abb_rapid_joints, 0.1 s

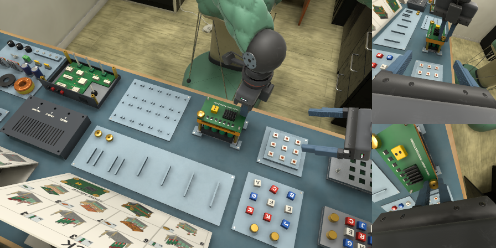R joints 137 -7 -135 94 -31 53 159, 693 213 93, 0 1 -100, -99 17 0, 20. L joints 77 73 -71 101 148 -68 108, 727 374 137, 0 -91 -41, -100 0 0, 96. Torso joints 459. Base. Camera 1134 222 698, -47 -21 -86, -38 93 -1
T_ROB_R: MoveAbsJ [137.1,-6.9,-134.5,93.7,-31.4,53.3,159.1], vmax, fine, tool0;
T_ROB_R: g_MoveTo 19.5;
T_ROB_L: MoveAbsJ [77.2,73.0,-71.3,100.8,147.9,-68.4,108.1], vmax, fine, tool0;
T_ROB_L: g_MoveTo 96.4;
Set_torso [458.9];
Set_base [0.0,0.0,0.0];

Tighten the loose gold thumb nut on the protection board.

T_ROB_R: MoveAbsJ [137.1,-7.0,-134.5,93.5,-31.4,53.7,158.9], vmax, fine, tool0;
T_ROB_R: g_MoveTo 0.0;
Set_base [-0.1,0.1,0.0];
